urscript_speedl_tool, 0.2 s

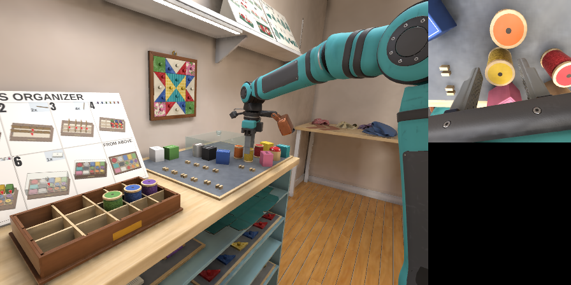R 152 227 888, 0 100 0, 39 0 92, 51. Camera 1136, 1 22 97, 100 -4 0

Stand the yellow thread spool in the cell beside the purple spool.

speedl(in_tool([0.001, -0.001, 0.001, 0.00, 0.00, 0.00]), a=5)
rq_move(183)
